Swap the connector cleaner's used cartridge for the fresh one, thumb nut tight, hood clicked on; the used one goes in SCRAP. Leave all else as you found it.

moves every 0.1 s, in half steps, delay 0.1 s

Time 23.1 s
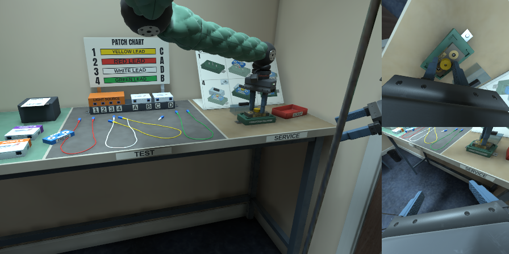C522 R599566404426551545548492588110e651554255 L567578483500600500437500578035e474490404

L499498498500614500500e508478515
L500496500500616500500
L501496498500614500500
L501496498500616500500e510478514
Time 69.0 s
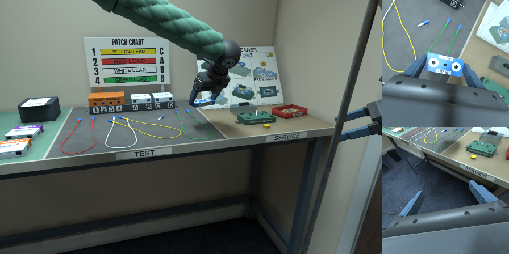C522 R598566404426551545548492588110e651555255 L514564472471581551587500549086e428461390

L615498527502516501500e584514555
L615498527502516501500e585514551
L614500524500516500500e586516547
L612500524500514500500e585516543
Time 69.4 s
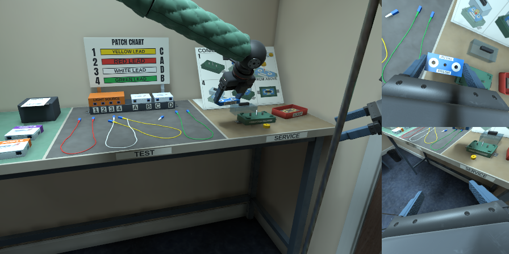C522 R598565404426551545548492588110e651554255 L537565478478581554592500539086e444464401

L614500524501514498500e588518539
L612502523501516498500e588518535
L590512519500514500500e577518528
L563524513500512500500
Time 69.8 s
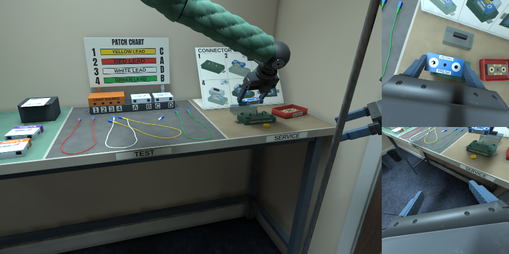C522 R599566404426551545548492588110e651555255 L561566483484581556596500529086e462467409

L534528506
L510524501
L497514497
hold
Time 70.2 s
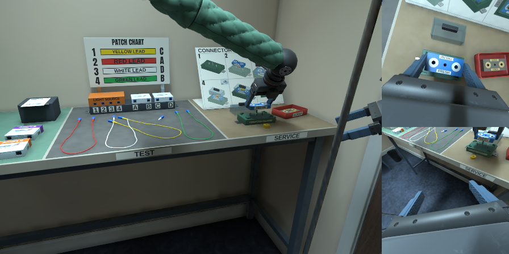C522 R599566404426551545548492588110e651555255 L567572485486581556597500525086e470471411

hold
hold
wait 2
L498498499
L496498499
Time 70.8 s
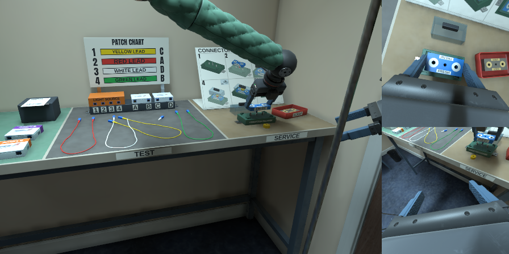C522 R599566404426551545548492588110e651555255 L567572485486581556597499525086e470471411

hold
hold
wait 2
L499498498
L499502498
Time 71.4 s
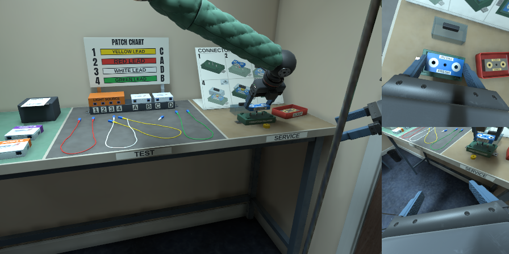C522 R599566404426551545548492588110e651555255 L567573485486581556597499525086e470471411

L499506498
L499506498
L499506498
L499508498
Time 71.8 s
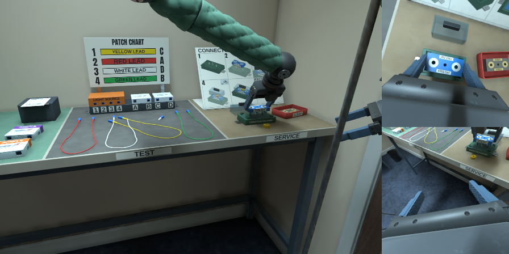C522 R599566404426551545548492588110e651555255 L566574485486581556597499525086e470472410

L499508498
L499508498
L499506498
L499508498
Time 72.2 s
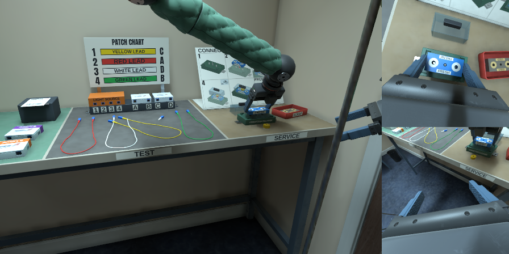C522 R599566404426551545548492588110e651555255 L566577485486581556597499525086e470473410

L501508498
L499508498
L499506498
L499506498
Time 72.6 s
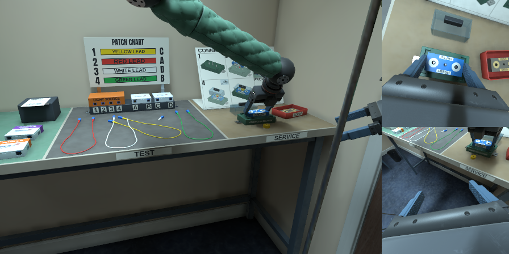C522 R599566404426551545548492588110e651555255 L566579485486581556597499525086e471475410

L499508498
L499506498
L499496498
L499496498500500500500
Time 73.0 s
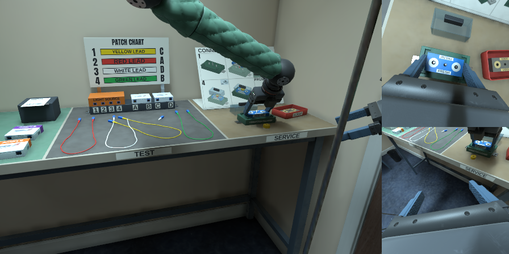C522 R599565404426551545548492588110e651555255 L566579485486581557597500525086e471476410

hold
hold
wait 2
L499498498500500500513
hold
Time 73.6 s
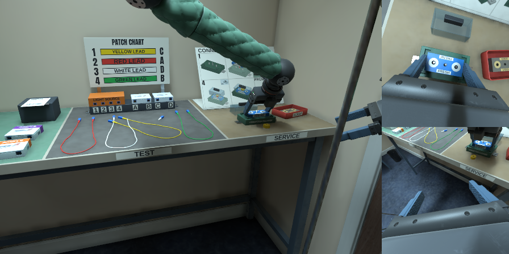C522 R599566404426551545548492588110e651555255 L566579485486581557597500525086e471475410

hold
hold
L501492498
L501468498
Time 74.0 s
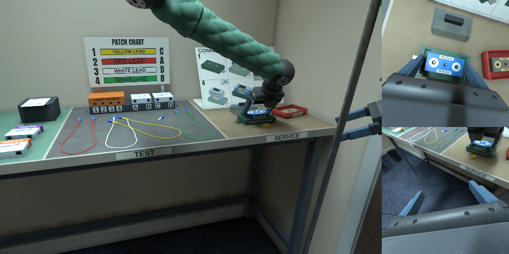C522 R599566404426551545548492588110e651555255 L566580484486581556597500525099e471476410

L499446498
L501444490493496496500
L502456480483490493500
L507472471476486491500
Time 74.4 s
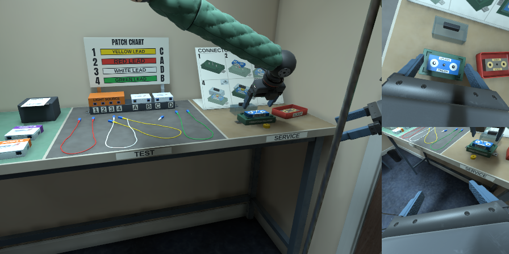C522 R599566404426551545548492588110e651555255 L566572484486582555597499526099e469471410

L507486464472484487482
L510496461471484487500
L508498461471484487468
L511498457471484487500
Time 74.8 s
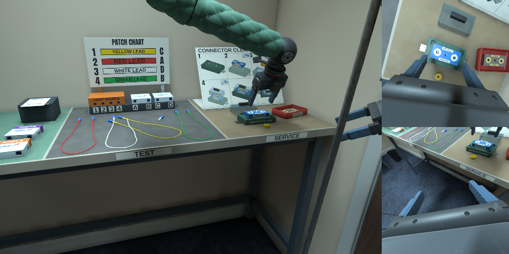C522 R599566404426551545548492588110e651555255 L568568477489592537593497536082e467471410

L508500459472484487482
L510504459472484489500
L508508461472484489500e506518495
L508520467474486488500
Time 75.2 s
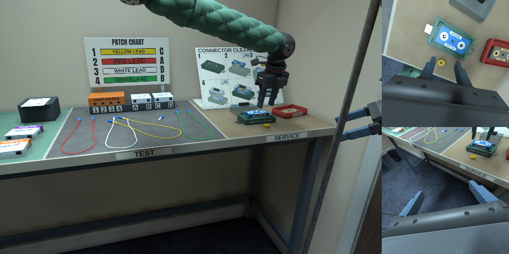C522 R599566404426551545548492588110e651555255 L570569469494599516588498548046e466474408

L506532473478488489500
L503524484487492494500
L502508494494498498500
hold
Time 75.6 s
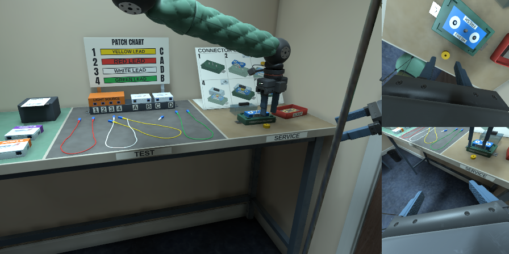C522 R599566404426551545548492588110e651555255 L572574464500600501583500555046e466479406

L499498496500500500500
hold
L499496498
L500500500500500500496
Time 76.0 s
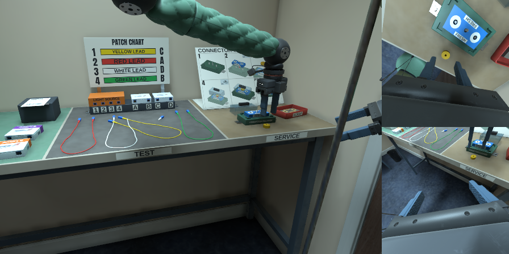C522 R599566404426551545548492588110e651555255 L572574464500600500583500555046e466479406

L498522499
L499546498
L499554496
L500544500
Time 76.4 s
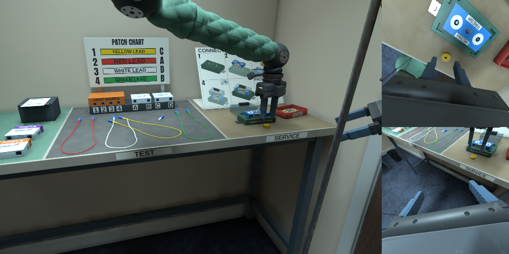C522 R599566404426551545548492588110e651555255 L571580464500600500583500555042e468482406

L501532498
L499518498
L499506498
hold
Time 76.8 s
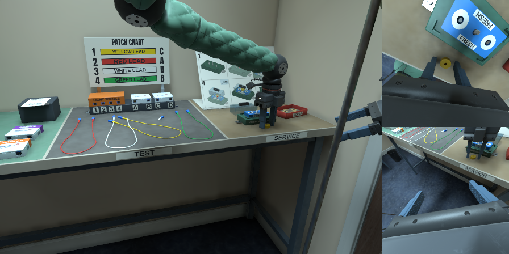C522 R599566404426551545548492588110e651555255 L572587464500600500583500555042e470486405

hold
L501496498500500500460
L501496498500500500460
L498496499500500500460
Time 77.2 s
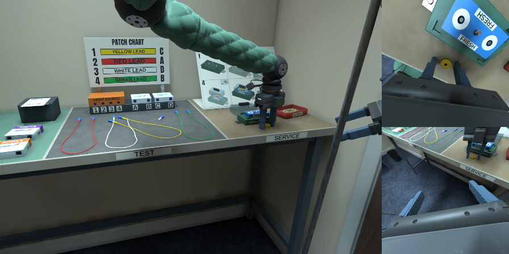C522 R599566404426551545548492588110e651555255 L572588464500600500583500555035e470486405

L498498499500500500475
hold
hold
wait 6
L499488498
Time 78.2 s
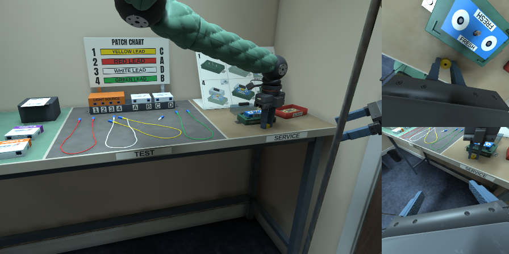C522 R599566404426551545548492588110e651555255 L572588464500600500583500555025e470486405

L499474498e500486506
L499454498
L499438502500498500500
L495428515500490500500
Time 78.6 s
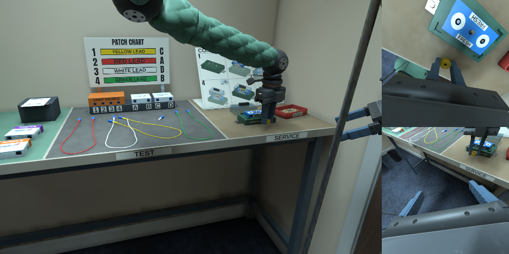C522 R599565404426551545548492588110e651555255 L571583464500600500583500555025e469483405

L491426537500478500500
L484450560500470500500
L481478576500466500500e529492515
L482504572500468500500
